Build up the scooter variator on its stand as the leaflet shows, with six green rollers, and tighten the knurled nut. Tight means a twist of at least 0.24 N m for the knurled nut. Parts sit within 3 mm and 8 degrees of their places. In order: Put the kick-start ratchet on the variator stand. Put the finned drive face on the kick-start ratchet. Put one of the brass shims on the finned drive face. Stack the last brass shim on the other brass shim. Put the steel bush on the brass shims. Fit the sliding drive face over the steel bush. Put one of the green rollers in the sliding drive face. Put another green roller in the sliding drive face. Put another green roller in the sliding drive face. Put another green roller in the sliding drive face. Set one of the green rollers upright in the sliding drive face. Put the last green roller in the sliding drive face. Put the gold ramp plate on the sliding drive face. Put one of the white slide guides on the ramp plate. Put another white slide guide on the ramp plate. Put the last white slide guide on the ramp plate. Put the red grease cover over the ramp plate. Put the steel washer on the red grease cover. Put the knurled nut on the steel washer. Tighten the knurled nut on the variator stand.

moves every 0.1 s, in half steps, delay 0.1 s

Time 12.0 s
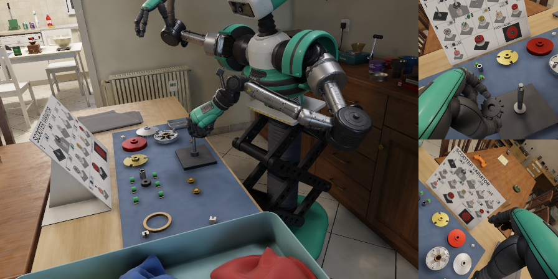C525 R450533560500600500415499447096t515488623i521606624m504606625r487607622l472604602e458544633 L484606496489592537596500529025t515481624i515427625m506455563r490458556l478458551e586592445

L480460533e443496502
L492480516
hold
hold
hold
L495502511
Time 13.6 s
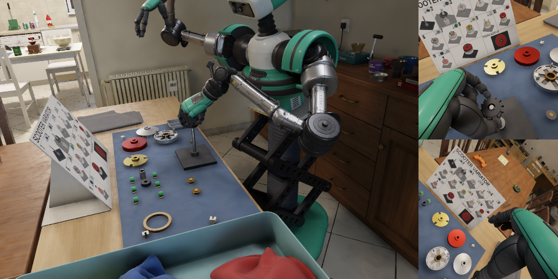C525 R450533560500600500415499447096t515488623i521606624m504606625r487607622l472604602e458544633 L478605509489592538596500529025t515481624i515427625m506455563r490458556l478458551e569596449

hold
hold
L502512501
L502528501
L503548499
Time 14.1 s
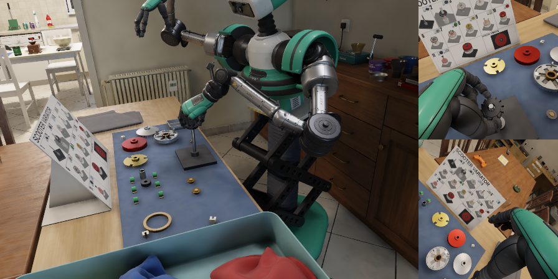C525 R450533560500600500415499447096t515488623i521606624m504606625r487607622l472604602e458544633 L478607509489592537596500529025t515481624i515427625m506455563r490458556l478458551e569597449

L500562500
L500570500t502485497r499499500
L500568500
L502556501
L502542501
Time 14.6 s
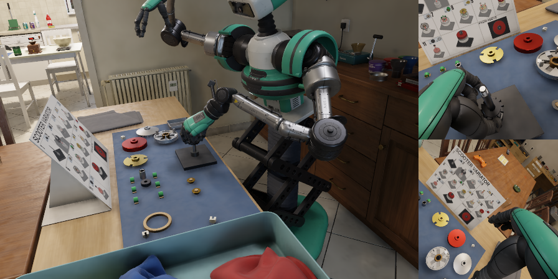C525 R450533560500600500415499447096t515488623i521606624m504606625r487607622l472604602e458544633 L478623509489592537596500529025t516481624i515427625m506455563r490457556l478458551e576602451

L502526501
L501512498500500500500
L500504500
hold
hold
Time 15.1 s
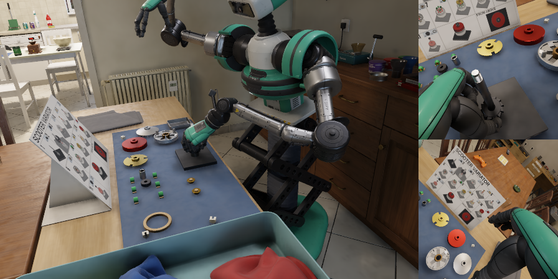C525 R450533560500600500415499447096t515488623i521606624m504606625r487607622l472604602e458544633 L478629509489592538596500529025t516481624i515427625m506455563r490457556l478458551e578604452

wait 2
Ri501500500r500492501l500499501
Ri502500500m501500500r500462496l502480507
Rm502500500r502438471l505448498
Ri502500500r502448450l507438471
Rr503476452l505461452
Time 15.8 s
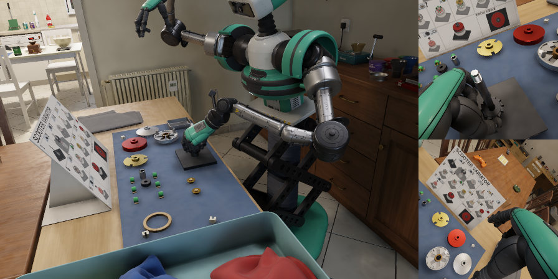C525 R450533560500600500415499447096t515488623i523605624m505606625r488552604l475564606e458544633 L478629509489592538596500529025t516481624i515427625m506455563r490457556l478458551e578604453

Rr501496474l502488464
Rl500501484
Rr500500498
R499506502t500505501i500491501m500494500r500500499l500500497 Lt500493499i500507499
R495518504500498500500t500511501i500486501m500489500e507508519 L500498500t500499500i500501500
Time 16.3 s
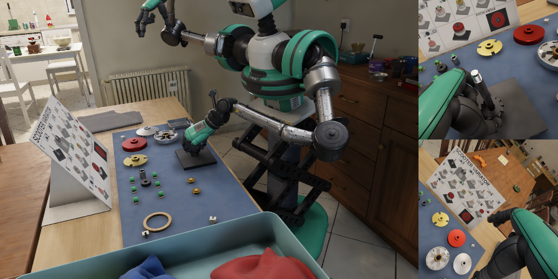C525 R450533560500600500415499447096t515488623i524605625m506606625r490540567l478539561e458544633 L478629509489592538596500529025t516481624i515427625m506455563r490457556l478458551e578604453

R490540508500496500500t500511501i500487500m500488500e513518538 L500496500t500501500i500499500
R484562513499494502500t500513500i500489500m500488500 Lt500501500i500499500
R477580516499494502500t500512500i500488500m500488500 L502496501t500502500i500498500
R475588519499494502500t500513500i500488500m500488500 L502496501t500503500i500498500
R476590518500492500500t500512500i500488500m500488500 L500492500t500507500i500493500m500501504r500502503l500502503
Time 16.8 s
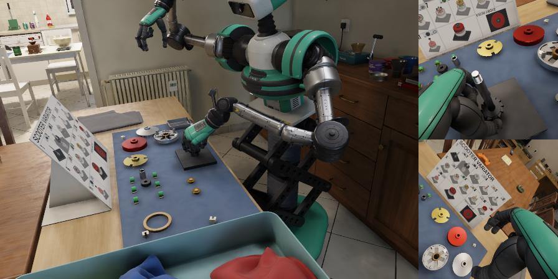C525 R445548562499600500417499444062t515507624i524583625m506586625r490540566l478539560e462550643 L478629509489592538596500529029t516483624i515424625m506455563r490457556l478458551e578604452

R476590518498492499500t500511500i500495500m501488500 L500486500m500501506r501503504l500501503
R474592516497492501500t500508500i500496500m501495500 L500470500t499504500m500500506r500502506l501502506e491484492
R473592518499494502500t500502500m500496500 L500446500m500500506l501500503
R475592519499494502500t500498500i500499500m500499500 L504426491m500500505l500500503
R476592518499492502500t500507499i499495499m500494499r500500499l501501499 L511416473497502498500m500501504r500500502l500500502
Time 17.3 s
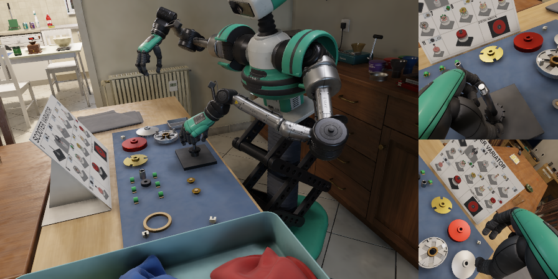C525 R438573567498600499422498438040t515519624i524573625m506574625r490540566l478539560e474557659 L478620509489592538596500529038t515490624i515418625m506456571r490460562l478460556e576601451

R476590518499492502500t500502500i500499500m500499500r500500499l501500500 L519420447492502497500r500500502
R474590516499492502500t500507499i500497499m500497499 L532434420488502497500r500500502
R474592516499492502500t500498500i500502500m500502500r500500501 L541446400486504495500r500500502l500500501
R476592518499494502500 L545450390484504494500
R476590518499494502500i500502501 L544452388484504494500
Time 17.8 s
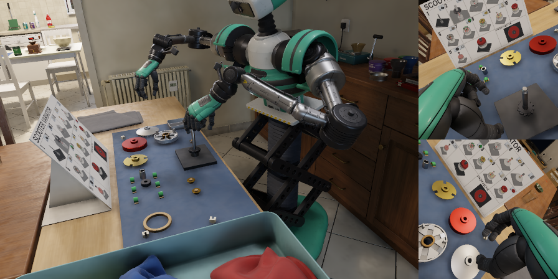C525 R432598571498600498427497432034t515523624i524571625m506571625r490540566l479539560e483557666 L486602490492595529596500527038t515490624i515418625m506457574r490460565l478460559e582589444

R473592518499492502500 L544454388483504496500l501501501
R473590518497492501500 L544456388483504496500
R476586518497494501500 L544456388483504496500
R481572514499496502500 L544456388484504494500
R486550510499496502500 L547456387483502496500
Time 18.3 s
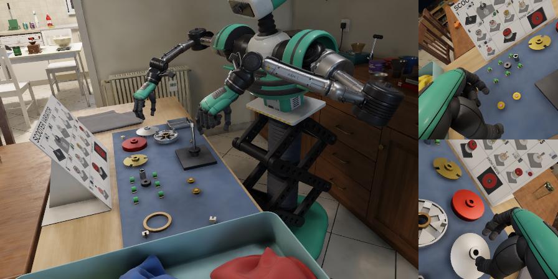C525 R425621576498600497431496428037t515521624i524573626m507573625r490540566l479539560e485558667 L498590460496599515597501524038t515490624i515418625m506457574r490460566l479461560e601573442

R492528504 L546456389483502496500
L544458395483504496500
L537464414488504497500
L525476437489502498500
L515486464
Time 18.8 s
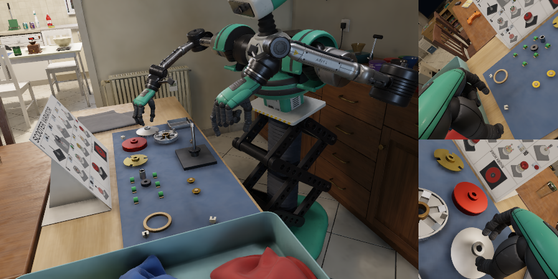C525 R424627577497600496432495427037t515521624i524573626m507573625r490540566l479539560e484559667 L509580433499600502598500521038t515490624i515418625m506457574r490460566l479461560e611563444

L507494486
hold
hold
hold
R500502500
R498506499
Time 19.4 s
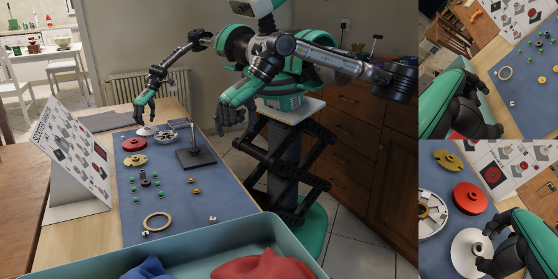C525 R424627577497600496432495427037t515521624i524573626m507573625r490540566l479539560e484559667 L510579430500600500598500521038t515490624i515418625m506457574r490460566l479461560e612562444

R498510499
R498512499
R499512502
R499512502
R498512499
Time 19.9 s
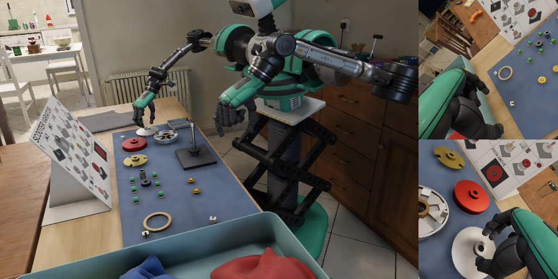C525 R423629577497600496432495427037t515521624i524573626m507573625r490540566l479539560e483559666 L510579430500600500598500521038t515490624i515418625m506457574r490460566l479461560e612562444

R498512499
R500512500
R500510500
R500510500
R500510500
